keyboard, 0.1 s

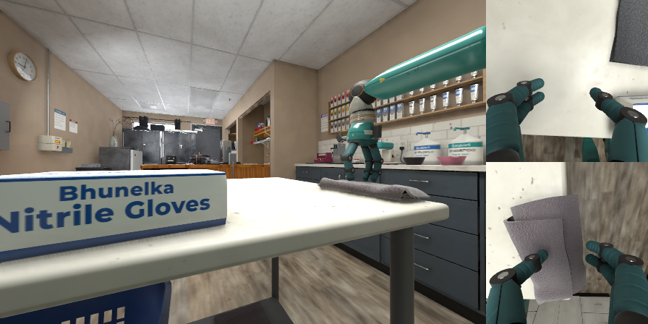R 334 36 460, -5 100 -2, 94 5 34, 58, tips 0 -38 145, 12 37 147, -12 37 147. L -411 -43 199, -10 96 28, 94 0 34, 70, tips 0 44 146, 12 -42 147, -12 -43 147. Head -20 0. Camera 928, 0 0 100, 100 0 0

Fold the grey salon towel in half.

R> f2 L> x1
